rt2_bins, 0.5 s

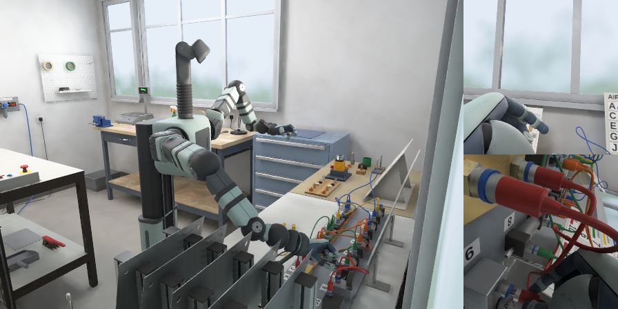R 692 -354 86, 79 -24 -56, 34 94 8, 1, tips 10 29 104, 13 48 106, 6 37 53, -8 36 47. L 446 383 319, 56 -72 -41, -81 -37 -45, 16, tips 13 -19 104, 13 -59 105, 6 -37 62, -8 -34 55. Base. Camera 669 -1214 632, -31 92 -25, 95 32 -1

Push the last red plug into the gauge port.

0 127 126 122 135 125 129 255 128 128 128 128 128 128 128 128 128 128 128 128 128 128 128 128 128 128 202 128 128 128 128 128 128 128 128 128 128 128 128 128 128 128
